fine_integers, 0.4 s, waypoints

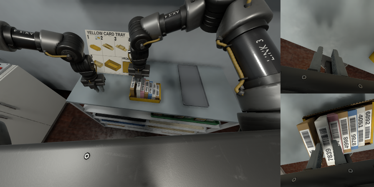R 488 -17 134, 0 0 -100, -17 -99 0, 24. L 462 232 97, 0 0 -100, 3 -100 0, 22. Base. Head -3 58. Camera 119 -3 587, 53 -3 -85, -5 -100 0
48799,-1704,13392,-31290,2634,-19,2414,46190,23155,9673,31374,405,-12,2159,0,0,0,-519,10137

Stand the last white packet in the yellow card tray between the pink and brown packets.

48825,-1786,12389,-31298,2642,-24,1845,46175,23138,9683,31425,281,-12,2159,-6,0,7,-514,10133
